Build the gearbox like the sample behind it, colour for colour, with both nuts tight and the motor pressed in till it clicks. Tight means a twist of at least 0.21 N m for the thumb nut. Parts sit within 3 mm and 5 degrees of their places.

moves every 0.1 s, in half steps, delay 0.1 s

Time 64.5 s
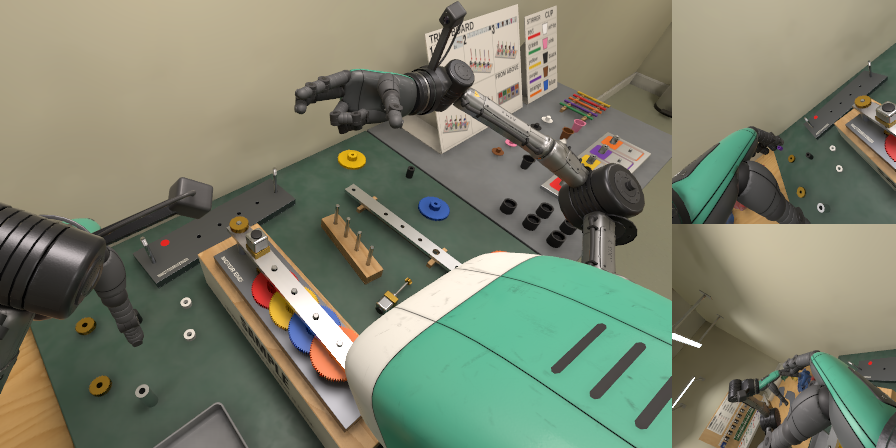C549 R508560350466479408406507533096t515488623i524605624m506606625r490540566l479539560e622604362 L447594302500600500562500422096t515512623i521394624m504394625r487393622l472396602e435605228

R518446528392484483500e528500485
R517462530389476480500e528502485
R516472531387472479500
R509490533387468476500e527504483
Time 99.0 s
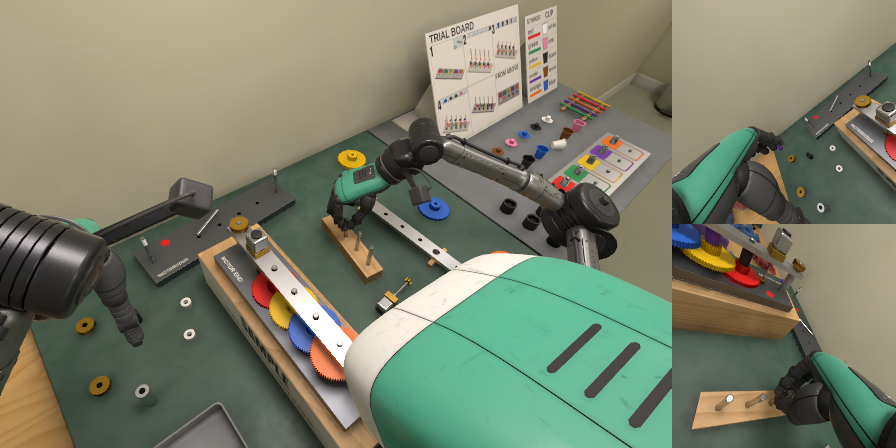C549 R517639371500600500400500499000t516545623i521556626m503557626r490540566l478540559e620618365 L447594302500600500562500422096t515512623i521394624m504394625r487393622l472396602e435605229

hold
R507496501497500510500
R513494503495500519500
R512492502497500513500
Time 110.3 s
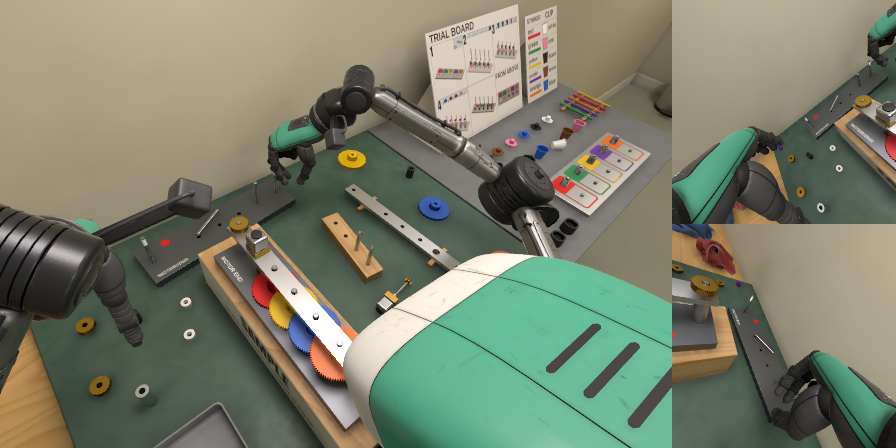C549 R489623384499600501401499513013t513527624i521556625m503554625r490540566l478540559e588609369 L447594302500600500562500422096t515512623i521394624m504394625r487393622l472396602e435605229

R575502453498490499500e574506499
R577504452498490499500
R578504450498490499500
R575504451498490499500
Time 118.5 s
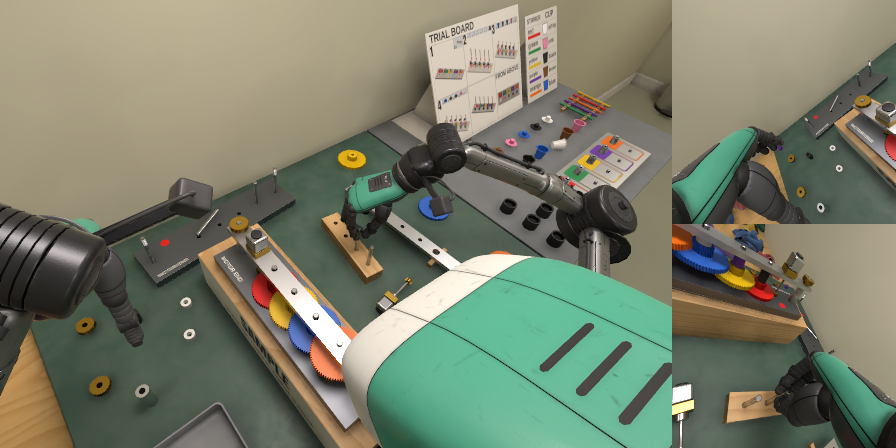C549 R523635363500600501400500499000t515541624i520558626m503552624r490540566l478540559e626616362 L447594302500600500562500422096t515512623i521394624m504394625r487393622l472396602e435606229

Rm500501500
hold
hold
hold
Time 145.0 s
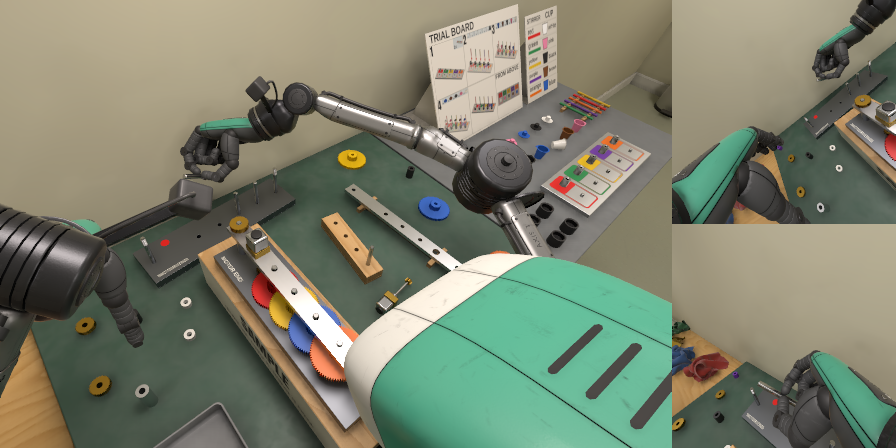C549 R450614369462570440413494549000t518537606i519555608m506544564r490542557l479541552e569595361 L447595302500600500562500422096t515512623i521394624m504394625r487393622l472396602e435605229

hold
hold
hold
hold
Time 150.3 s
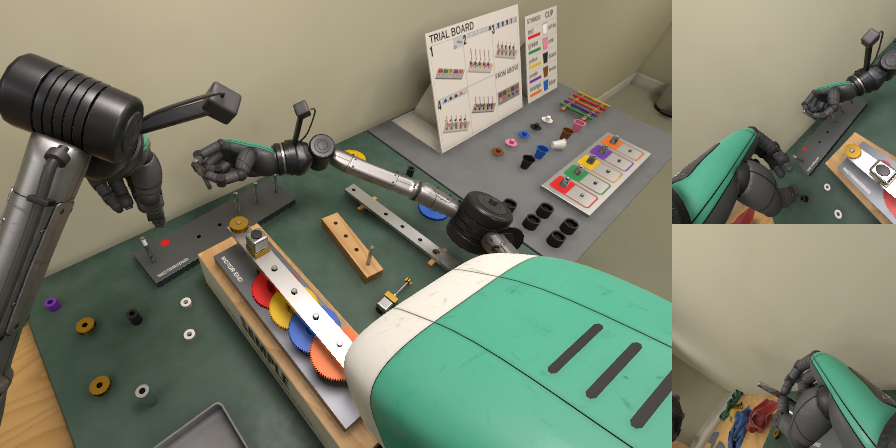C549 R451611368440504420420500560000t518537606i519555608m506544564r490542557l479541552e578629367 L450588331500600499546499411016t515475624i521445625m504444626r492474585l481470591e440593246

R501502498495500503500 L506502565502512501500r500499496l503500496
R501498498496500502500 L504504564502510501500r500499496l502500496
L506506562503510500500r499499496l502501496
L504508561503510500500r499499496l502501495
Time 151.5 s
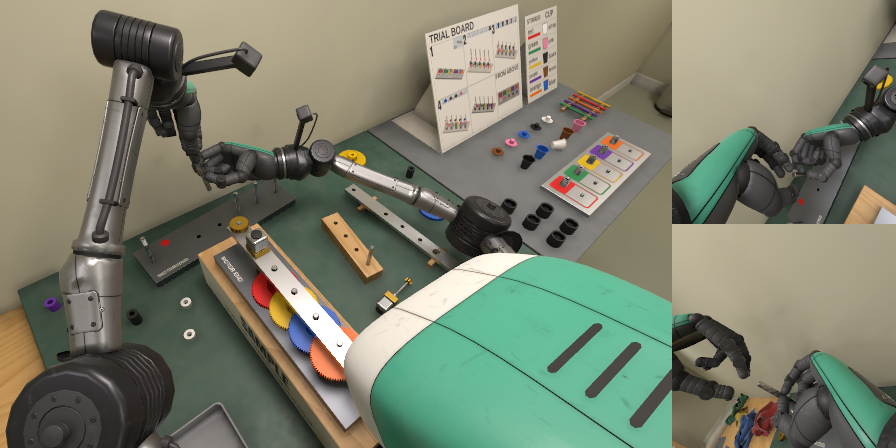C549 R451611367440500420420500560000t518537606i519555608m506544564r490542557l479541552e578631367 L452593367500600500528500404016t515475624i521445625m504444626r491468568l482471576e456591273

Ll501499496
Ll501499496
Ll501499496
L500500500l501499496
hold
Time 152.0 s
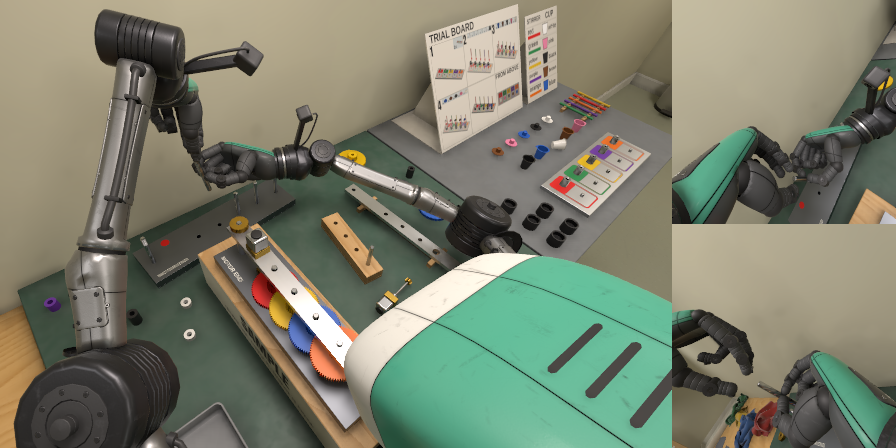C549 R451611367440500420420500560000t518537606i519555608m506544564r490542557l479541552e578631367 L452593367500600500527500404016t515475624i521445625m504444626r491467567l481470570e457591274

L500500500501500498500l502499498
Ll502499498
L500502497504500498500
L498504499505500497500l501499498
L497506497507500495500l501499498
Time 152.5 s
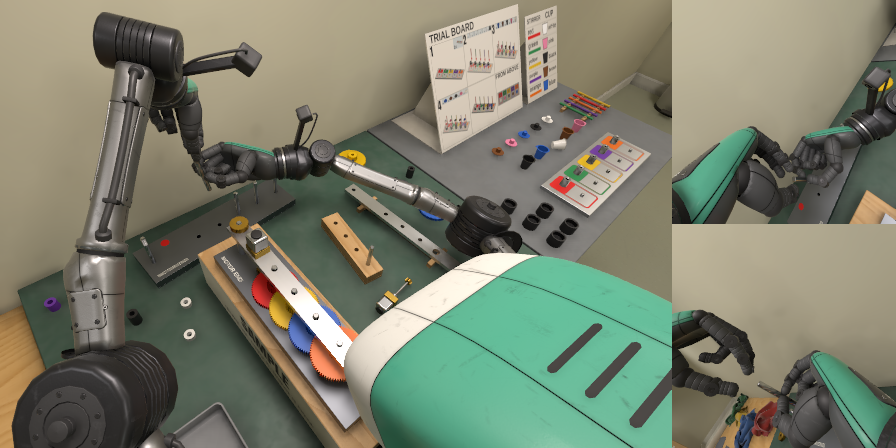C549 R451611367440500420420500560000t518537606i519555608m506544564r490542557l479541552e578631367 L452594367501600502527502404016t515475624i521445625m504444626r491467567l482469569e455592272

L498508499508500494500l501499498
L498508499509500495500l501499498
L497510497509500495500l501499498
L497512497508500494500l501499498
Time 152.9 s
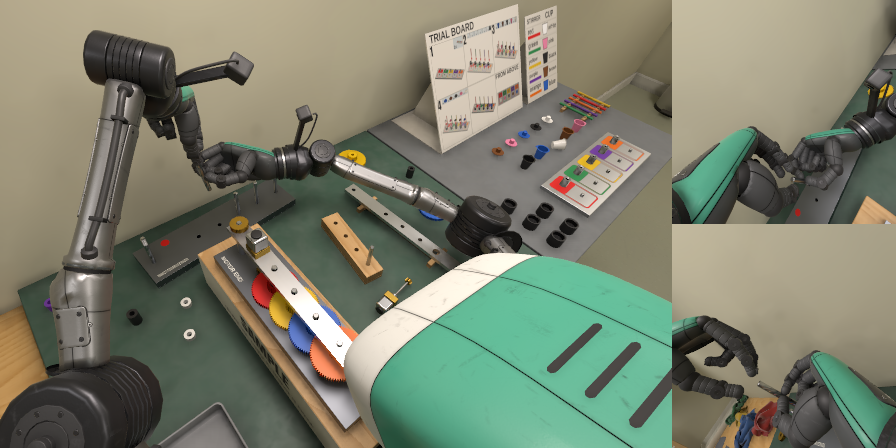C549 R451611367440500420420500560000t518537606i519555608m506544564r490542557l479541552e578631367 L452596367505600508527506404016t515475624i521445625m504444626r491467567l481468567e451596269

L500514500507500495500l501499498
L502518501505500497500l501499498
L502520501l501499498
L500520503l501499498
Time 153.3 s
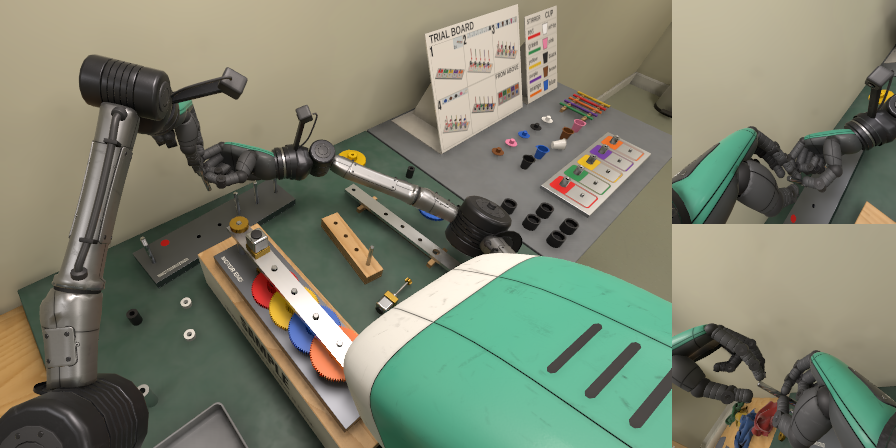C549 R451611367440500420420500560000t518537606i519555608m506544564r490542557l479541552e578631367 L452599368508599512528510404016t515475624i521445625m504444626r491467567l480468565e449600268

L502516501l501499498
L502510501l501499498
L500506500l501499498
Ll501499498
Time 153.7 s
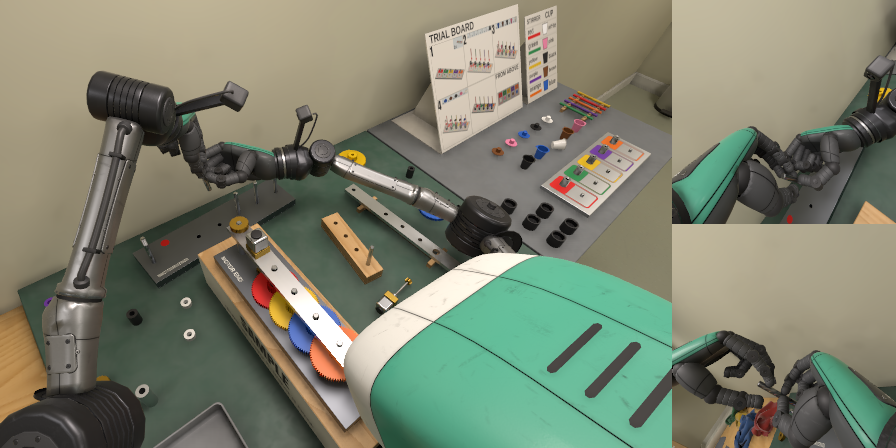C549 R451611367440500420420500560000t518537606i519555608m506544564r490542557l479541552e578631367 L452602368508599513528510404016t515475624i521445625m504444626r491467567l480467563e448602267

hold
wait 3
L501496498
hold
hold
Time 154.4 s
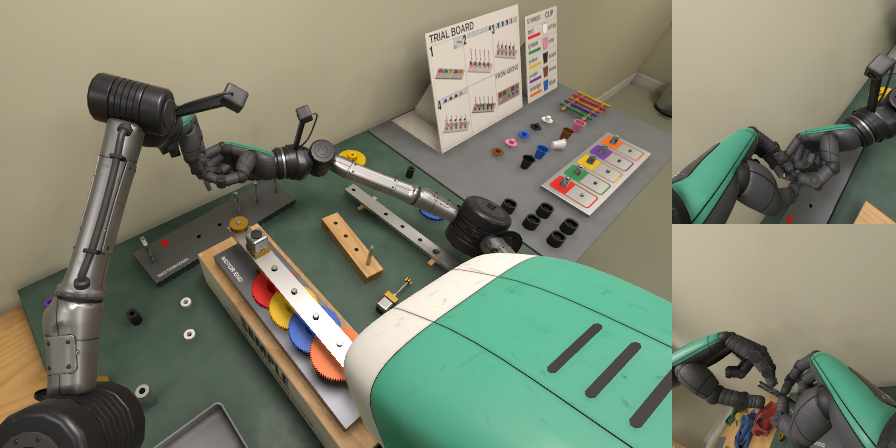C549 R451611367440500420420500560000t518537606i519555608m506544564r490542557l479541552e578631367 L452602368508599513528510404016t515475624i521445625m504444626r491467567l480466561e448602267

hold
L502500494
L503500490
hold
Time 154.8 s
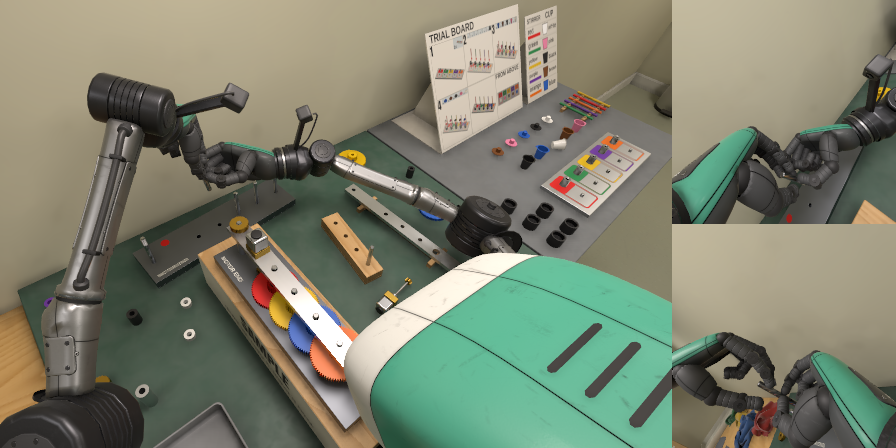C549 R451611367440500420420500560000t518537606i519555608m506544564r490542557l479541552e578631367 L452603367508599513528510404016t515475624i521445625m504444626r491467567l480466561e447602266

hold
L501500498
hold
hold
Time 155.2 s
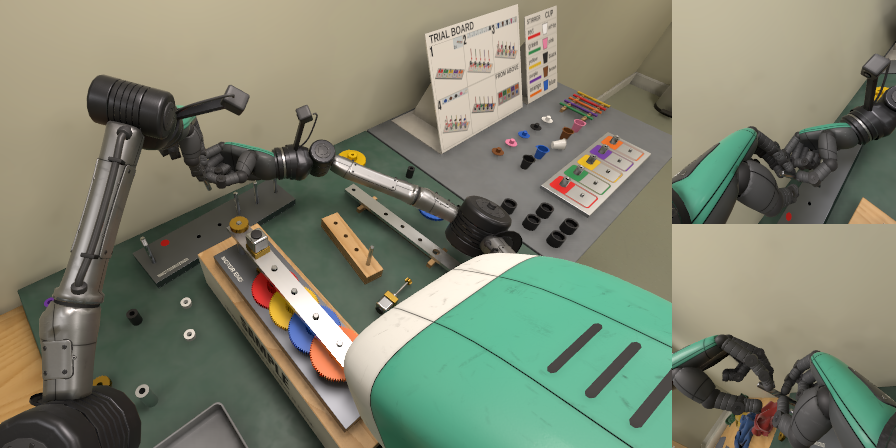C549 R451611367440500420420500560000t518537606i519554608m506544564r490542557l479541552e578631367 L452603367508599513528510404016t515475624i521444625m504444626r491467567l480466561e447602266

Lt500492500
Lt498495501
Lt498495501
Lt500493500
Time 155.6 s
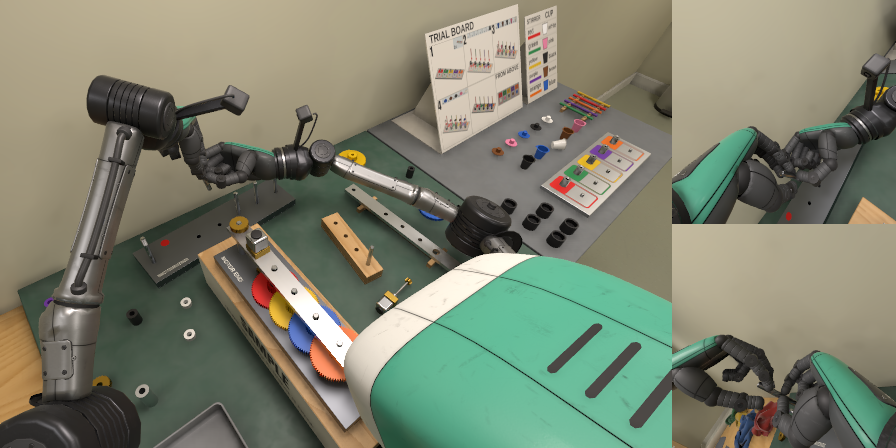C549 R451611367440500420420500560000t518537606i519554608m506544564r490542557l479541552e578631367 L452603367508599512528510404011t514470625i521444625m504444626r491467567l480466561e447602266

Lt501491499
Lt502490499
Lt501494499
hold
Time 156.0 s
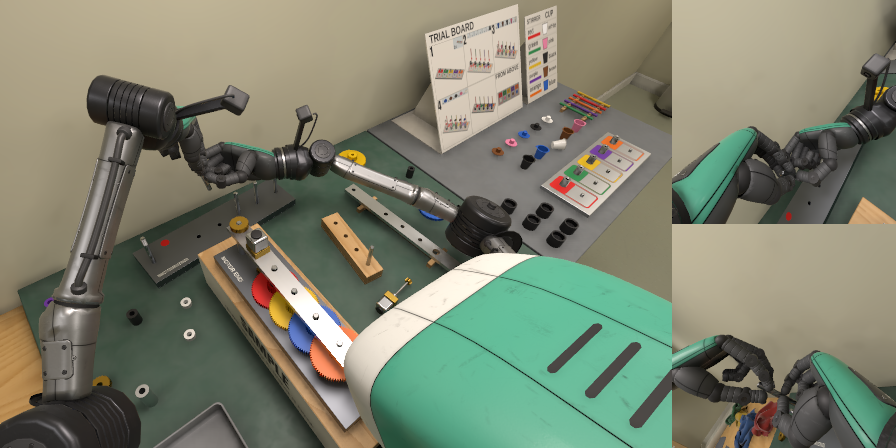C549 R451611367440500420420500560000t518537606i519554608m506544564r490542557l479541552e578631367 L452603367508599512528510404002t515461624i521444625m504444626r491467567l480466561e447602266

Lt500496498
Lt501495498i501501500m501501499
Lt501494498i501502500
Li501503500
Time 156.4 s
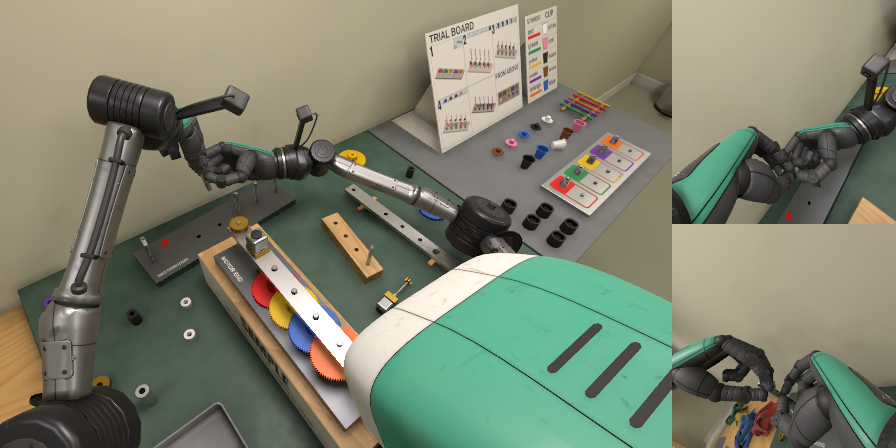C549 R451611367440500420420500560000t518537606i519554608m506544564r490542557l479541552e578631367 L452603367508599512528510404000t515459623i521444626m504444626r491467567l480466561e447602266

Rt500502500 Li500504499m500502498
Rt500501500i500499499 Lt500496499i499503499m500503498
Rt500499500i500501500
Ri500502500
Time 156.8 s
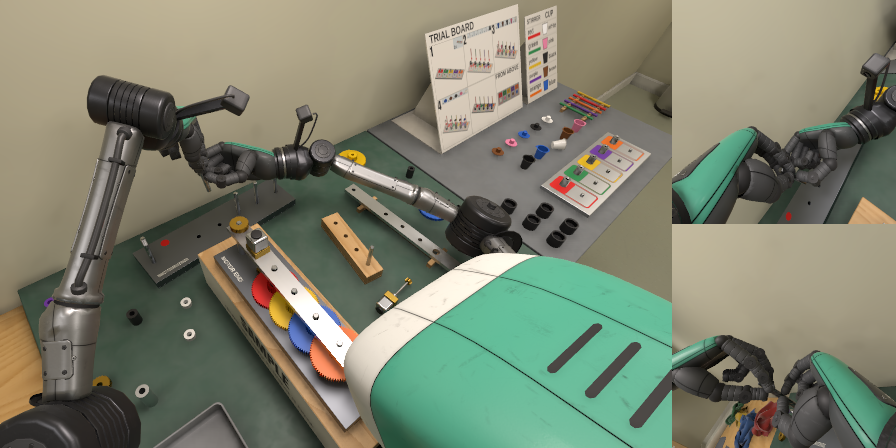C549 R451611367440500420420500560000t518536606i519555608m506544564r490542557l479541552e578631367 L452603367508599512528510404000t516458623i522445626m504444625r491467567l480466561e447603266

Rt500498499i500502500
Rt500497500i500504500m500500501
Rt500491500i499509500m500499505r500498503l500500502
Rt499488501i498514500m500499507r501497504l500499503
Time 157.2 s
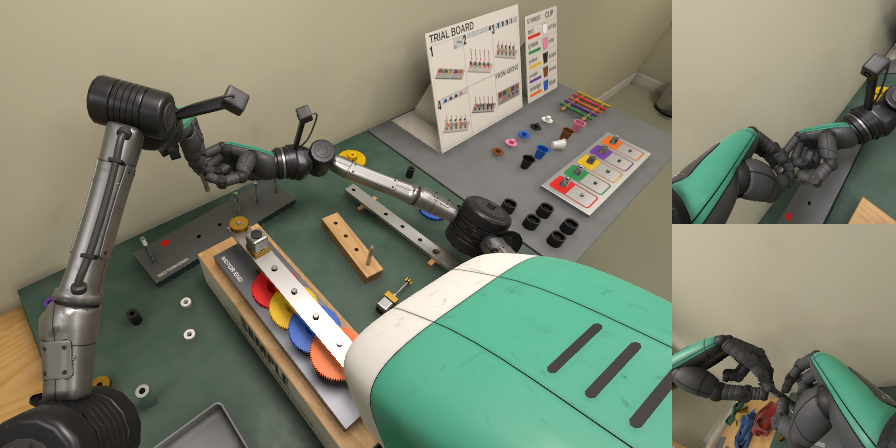C549 R451611367440500420420500560004t518533606i519559608m506544565r490541558l478541553e578631367 L452603367508599512528510404000t516458623i521445626m504444625r491467567l480466561e447602266

Rt497485501i497516500m500499507r500499506
Rt498491501i498511500m500500505l500499502
Rt499495500m500500503r500501503l500500502
Rr500500502
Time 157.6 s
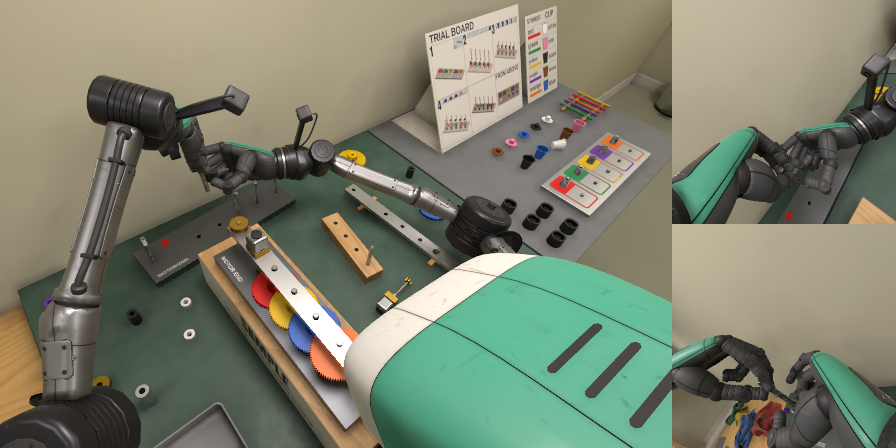C549 R451611367440500420420500560025t516519607i516575608m506543573r490540564l478540556e578631367 L452603367508599512528510404000t516458623i521445626m504444625r491467567l480466561e447602266

Rm500500501r500500502l500500502
hold
Rl500500502
hold
Rl501500501
hold
R502498501l501499500
R506498505l500499501
R509498510
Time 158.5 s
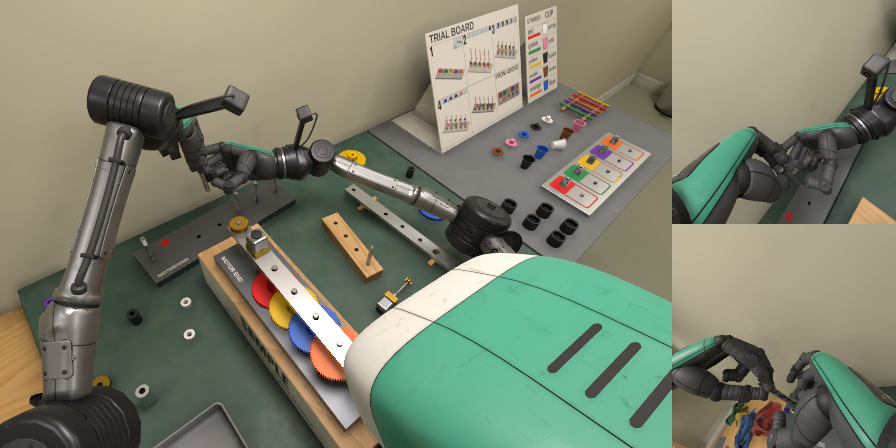C549 R451611368440500420420500560025t516519607i516575608m506543574r490540566l479540559e579631367 L452603367508599512528510404000t516458623i521445626m504444625r491467567l480466561e447602266

R513498516e506508499
R518496523
R521494528
R523494529
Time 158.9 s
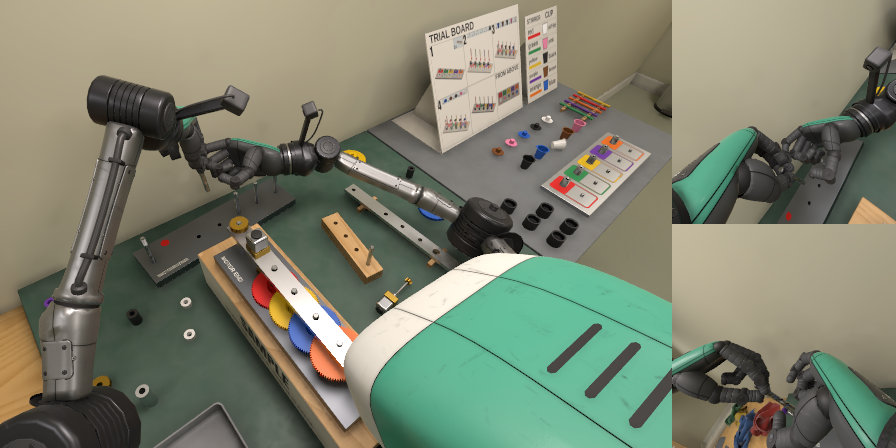C549 R454611371440500420420500560025t516519607i516575608m506543574r490540566l478539560e580632367 L452603367508599512528510404000t516458623i521445626m504444625r491467567l480466561e447603266

R522496526
R519498524
R515498520
R510498513
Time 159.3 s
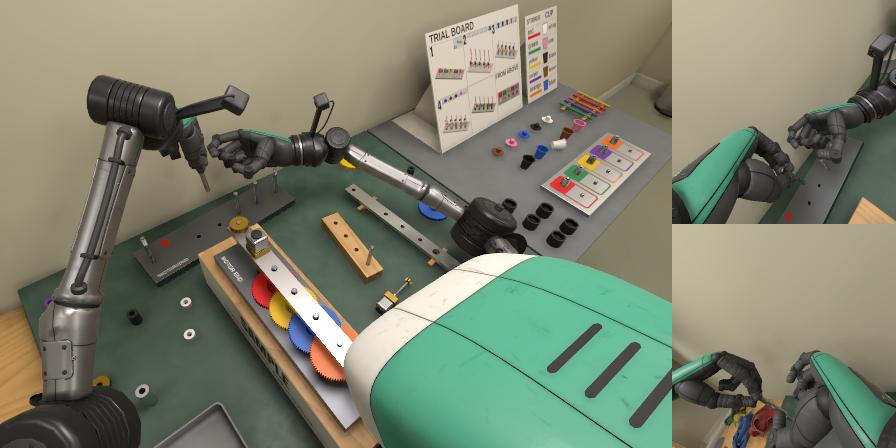C549 R458610377439500420420500561025t516519607i516575608m506543574r490540566l478539560e582633367 L452603367508599513528510404000t516458623i521445626m504444625r491467567l480466561e447603266

R506498508
hold
hold
hold
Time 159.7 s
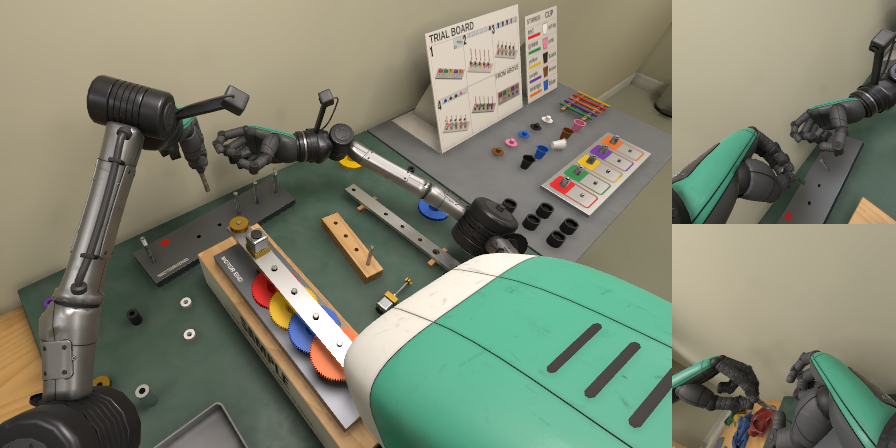C549 R460610379440500420420500560025t516519607i516575608m506543574r490540566l478539560e582633367 L452603367508599512528510404000t516458623i521445626m504444625r491467567l480466561e447603266

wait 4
R501498498503500500500 L498500499
R503496500 L498502499
R504496501506498499500 L496508499
R507496501510496498500 L493512499499500502500
R509496502513494497500 L492518501497500503500
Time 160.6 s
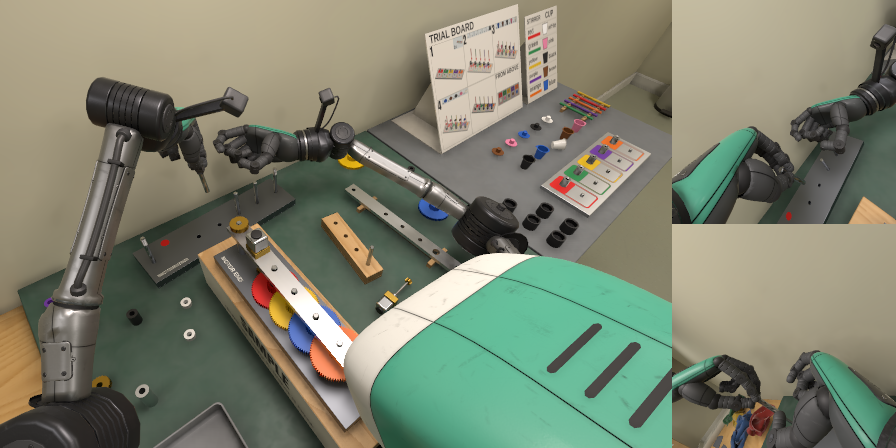C549 R460610379440503420420498560025t516519607i516575608m506543574r490540566l478539560e582632368 L451604367508599512528510404000t516458623i521445626m504444625r491467567l480466561e446603266

R512498505515492497500 L489522501497500503500
R515498504520490498500 L484528500497500503500
R517496504523488498500 L482532500496500502500
R519496505525488495500 L482536500496500502500
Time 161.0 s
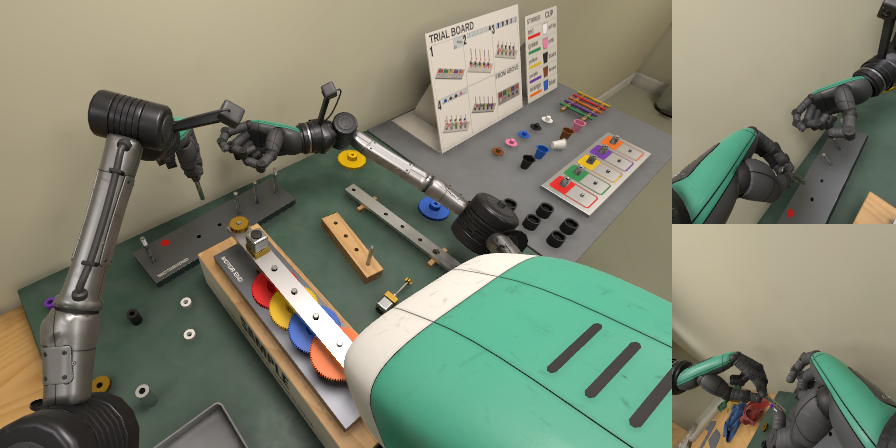C549 R463610380446514417416493554025t516519607i516575608m506543574r490540566l478539560e581629368 L448610367506599510528508404000t516458623i521445626m504444625r491467567l480466561e445606265

R520494507528488495500 L482540500496500505500
R520496507528486495500 L484542500
R520496507529486496500 L487544500497500503500e491516490
R519496505529486496500 L490542499
